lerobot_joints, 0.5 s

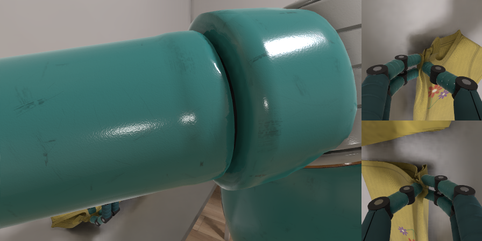R joints 70 67 -85 129 -133 70 88, 401 -207 842, 38 0 -93, -93 -1 -38, 0, tips 0 -7 143, 12 7 145, -12 7 145. L joints 75 61 -88 128 -133 72 94, 401 172 842, 38 0 -93, 93 0 38, 1, tips 0 8 143, 12 -9 145, -12 -10 145. Torso joints 486. Base. Camera 35 423 1229, 44 -82 -37, -88 -47 -1
{"right_j1.pos": 70.2, "right_j2.pos": 67.0, "right_j3.pos": -84.7, "right_j4.pos": 129.2, "right_j5.pos": -133.2, "right_j6.pos": 69.9, "right_j7.pos": 87.6, "right_grip.pos": 0, "right_thumb_x.pos": 0.0, "right_thumb_y.pos": -6.6, "right_thumb_z.pos": 143.3, "right_index_x.pos": 11.5, "right_index_y.pos": 7.1, "right_index_z.pos": 144.8, "right_middle_x.pos": -11.5, "right_middle_y.pos": 6.6, "right_middle_z.pos": 144.8, "left_j1.pos": 74.6, "left_j2.pos": 60.8, "left_j3.pos": -88.0, "left_j4.pos": 128.1, "left_j5.pos": -133.1, "left_j6.pos": 72.3, "left_j7.pos": 93.6, "left_grip.pos": 0, "left_thumb_x.pos": 0.0, "left_thumb_y.pos": 8.4, "left_thumb_z.pos": 143.0, "left_index_x.pos": 11.5, "left_index_y.pos": -8.7, "left_index_z.pos": 144.7, "left_middle_x.pos": -11.5, "left_middle_y.pos": -9.9, "left_middle_z.pos": 145.0, "t1.pos": 486.1, "forward.pos": 0.0, "left.pos": 0.0, "turn_left.pos": 0.0}

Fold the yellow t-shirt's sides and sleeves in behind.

{"right_j1.pos": 68.5, "right_j2.pos": 66.8, "right_j3.pos": -86.6, "right_j4.pos": 131.6, "right_j5.pos": -139.1, "right_j6.pos": 70.6, "right_j7.pos": 91.6, "right_grip.pos": 0, "right_thumb_x.pos": 0.0, "right_thumb_y.pos": 11.3, "right_thumb_z.pos": 133.2, "right_index_x.pos": 11.5, "right_index_y.pos": -6.3, "right_index_z.pos": 138.6, "right_middle_x.pos": -11.5, "right_middle_y.pos": -6.8, "right_middle_z.pos": 138.6, "left_j1.pos": 73.2, "left_j2.pos": 60.3, "left_j3.pos": -90.2, "left_j4.pos": 130.4, "left_j5.pos": -138.2, "left_j6.pos": 73.1, "left_j7.pos": 97.3, "left_grip.pos": 0, "left_thumb_x.pos": 0.0, "left_thumb_y.pos": -8.8, "left_thumb_z.pos": 133.7, "left_index_x.pos": 11.5, "left_index_y.pos": 4.7, "left_index_z.pos": 138.7, "left_middle_x.pos": -11.5, "left_middle_y.pos": 3.2, "left_middle_z.pos": 139.4, "t1.pos": 486.1, "forward.pos": -0.2, "left.pos": 0.2, "turn_left.pos": 0.0}
